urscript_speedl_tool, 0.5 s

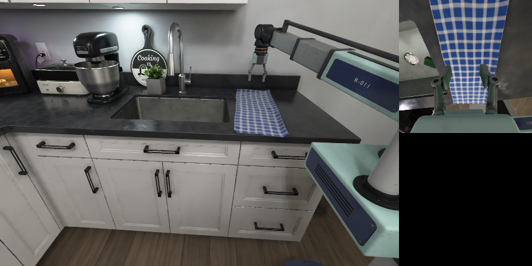R 317 249 1039, 0 100 3, 98 0 -20, 61. Base. Camera 1314, 0 50 87, 100 -1 0

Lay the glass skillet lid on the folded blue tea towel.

speedl(in_tool([-0.139, -0.171, -0.061, 0.10, 0.48, -0.21]), a=5)
rq_move(81)
set_base([0.000, 0.000, 0.000])
